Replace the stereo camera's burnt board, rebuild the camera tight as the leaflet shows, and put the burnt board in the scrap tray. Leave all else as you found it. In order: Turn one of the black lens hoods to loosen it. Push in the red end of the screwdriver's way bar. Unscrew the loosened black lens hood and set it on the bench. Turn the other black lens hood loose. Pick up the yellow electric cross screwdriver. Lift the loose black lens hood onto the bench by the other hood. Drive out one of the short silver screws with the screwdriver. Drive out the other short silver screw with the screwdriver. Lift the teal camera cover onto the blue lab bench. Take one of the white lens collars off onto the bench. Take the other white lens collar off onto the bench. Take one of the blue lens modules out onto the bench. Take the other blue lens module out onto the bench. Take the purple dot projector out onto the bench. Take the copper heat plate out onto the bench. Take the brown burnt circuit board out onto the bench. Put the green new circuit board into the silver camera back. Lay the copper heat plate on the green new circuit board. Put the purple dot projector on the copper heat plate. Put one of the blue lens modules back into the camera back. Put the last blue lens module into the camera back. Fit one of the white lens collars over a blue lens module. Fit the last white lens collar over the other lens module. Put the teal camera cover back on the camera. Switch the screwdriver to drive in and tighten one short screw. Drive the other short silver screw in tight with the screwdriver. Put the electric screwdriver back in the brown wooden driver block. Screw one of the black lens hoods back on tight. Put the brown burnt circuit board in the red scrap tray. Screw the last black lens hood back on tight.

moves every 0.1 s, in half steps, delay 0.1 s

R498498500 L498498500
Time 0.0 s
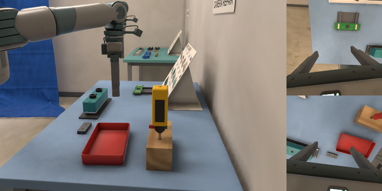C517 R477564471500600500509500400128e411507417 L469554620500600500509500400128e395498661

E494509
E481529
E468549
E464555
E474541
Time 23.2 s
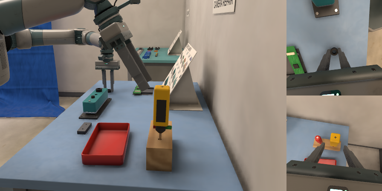C517 R504544414550587496491500400074e391509396 L452600591500600500400500509028e401528659

hold
hold
L498498500500500500516
hold
hold
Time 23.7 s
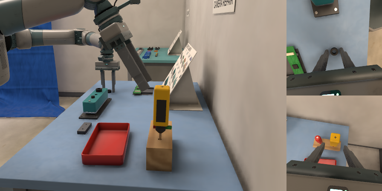C517 R504544414550587496491500400074e391509396 L452600591500600500400500510044e401528660

hold
L498488502
L498470502
L497440496500506498500
L497408486500518498500
L495388464500546500500
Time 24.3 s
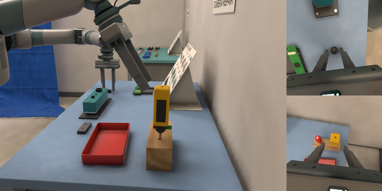C517 R504544414550587496491500400074e391509396 L452595591500600500401500511044e401524659

L492386438500582500500
L492408414500614502500e538452434
L491440398500636500500e543470425
L489468390500646500500e547486414
L489486386500652500500e546500410
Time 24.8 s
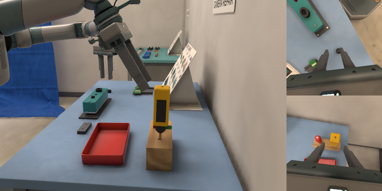C517 R504544414550587496491500400074e391509396 L451578579500600500421500562044e406516651

L489494386500652500500e544508408
L489498386500654500500e541508405
L489500386498654500500e538508401
L489500386498654500500e534504400
L490498396498640500500
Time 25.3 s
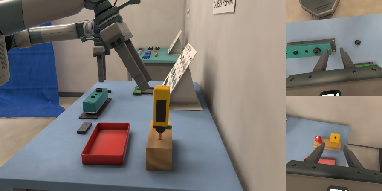C517 R504544414550587496491500400074e391509396 L449576556500600501515499599044e414516633

L492498414498616498500
L493498440498582498500
L494498467
L498498488500520498500
L497498496
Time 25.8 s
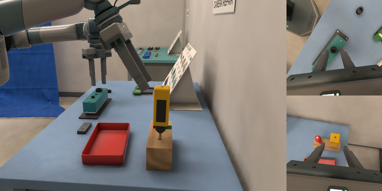C517 R504544414550587496491500400074e391509396 L448576539500600500579500562044e418517619

L498498500500502500500
hold
hold
Re507494503 L498516502
L498534502
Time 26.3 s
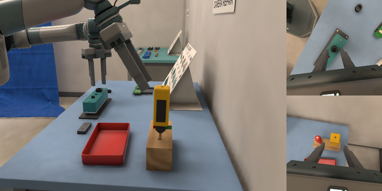C517 R504544414550587496491500400074e391509396 L448576539500600500580500559044e418517618

L498544502
L496540503
L498524502
hold
hold
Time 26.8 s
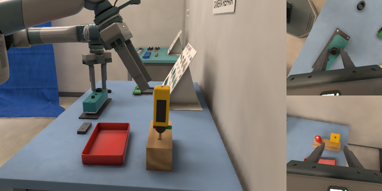C517 R504544414550587496491500400074e391508395 L448583539500600500580500560044e418521619

hold
L498498500500500500460
L498498500500500500460
L498498500500500500467
hold
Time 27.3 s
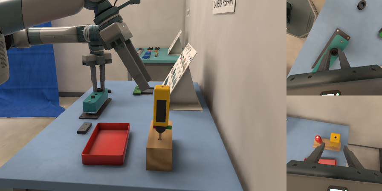C517 R504544414550587496491500400074e391508395 L448584539500600500580500560028e418521619

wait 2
L498498502500454500500
L498498502500408500500
L498498502500370498500e500500500
L498498502500356498500
L498498502500350498500e500496500
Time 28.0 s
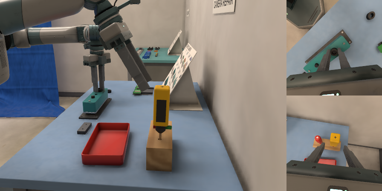C517 R504544414550587496491500400074e391508395 L448583539500600500553500585028e419521619

L498498502500350500500
L498498502500350500500e500492498
L498498502500350500500
L498498502500350500500
L498498502500350500500
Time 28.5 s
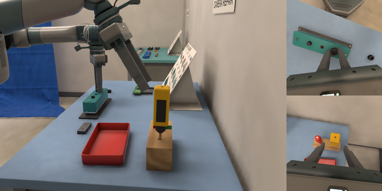C517 R504544414550587496491500400074e391508395 L448583539500600500454500589028e418520619

L498500502500350500500e501498496
L496500503502350500500
L496500503502350500500
L496500503500350500500e502494491
L498500502500350500500
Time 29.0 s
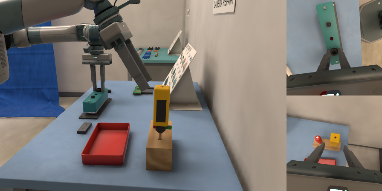C517 R504544414550587496491500400074e391508395 L448583539500600500400500505028e418519619

L498500502500350500500
L498500502500350500500e501496494
L496500503500350500500
L496500503500350500500
L496500503500350500500e500494498
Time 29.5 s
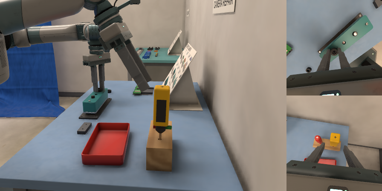C517 R504544414550587496491500400074e391508395 L448583539500600500445500416028e418518619

L496500503500350502500
L496500503500350502500
L496500503500350502500e500494498
L496500503500350500500
L496500503500350500500
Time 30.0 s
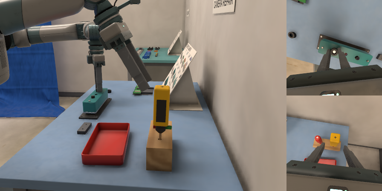C517 R504544414550587496491500400074e391508395 L448583539500600500544500410028e418517619

L496500503500358500500
L498500502500396500500e501494494
L498500502500440500510
hold
hold
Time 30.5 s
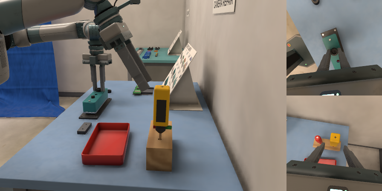C517 R504544414550587496491500400074e391508395 L448583539500600500597500474030e418515619

L498498500
L496498501500508500500
L496498501500546500500
L496498501500592500500
L498498502500626500500
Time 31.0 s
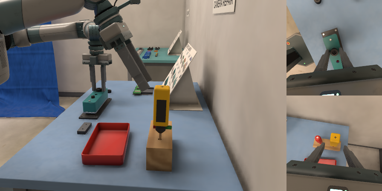C517 R504544414550587496491500400074e391508395 L448584539500600500596500471038e418515619

L498498502500642500500e502512498
L498498500500648500500
L498498500500650500500
L498498500500650500500e501508496
L498498502500650500500
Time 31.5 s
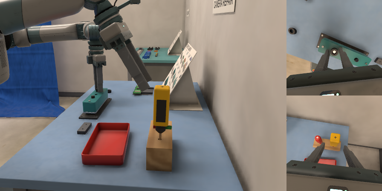C517 R504544414550587496491500400074e391508395 L448583539500600500533500406038e418517619

L498498502500650500500
L498498502500650500500e501504496
L498498502500650500500
L498498500500650500500
L496498501500650500500
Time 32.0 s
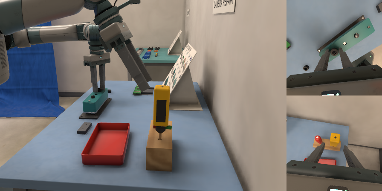C517 R504544414550587496491500400074e391508395 L448583539500600500428500431038e418518619

L498498500500650500500
L498498502500650498500e500506500
L498498502500650498500
L498498502500650498500
L498498502500642500500
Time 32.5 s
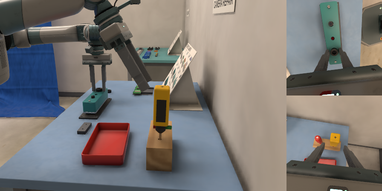C517 R504544414550587496491500400074e391508395 L448584539500600500401500517038e418520619

L498498500500604500500
L498496500
L496496501500524500500
Le501494496
hold
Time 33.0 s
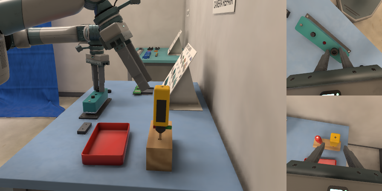C517 R504544414550587496491500400074e391508395 L448583539500600500433500574038e418521619

L498498502500500500462
hold
hold
hold
L498500502500492498500
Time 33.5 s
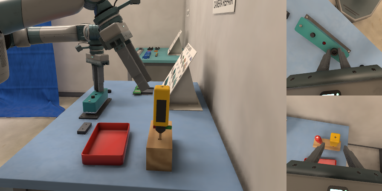C517 R504544414550587496491500400074e391507395 L448583539500600500433500574029e418520619

L498500502500454498500
L498500502500408498500
L498500502500374500500e500496498
L498500502500358500500
L498500502500352500500
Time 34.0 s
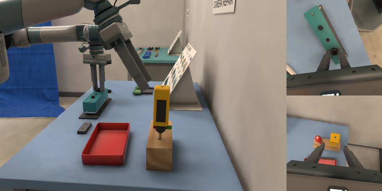C517 R504544414550587496491500400074e391507395 L448583539500600500406500535029e418520619

L498500502500350500500
L498500502500350500500
L498500502500350500500e500494498
L498500502500350500500
L498500502500350500500
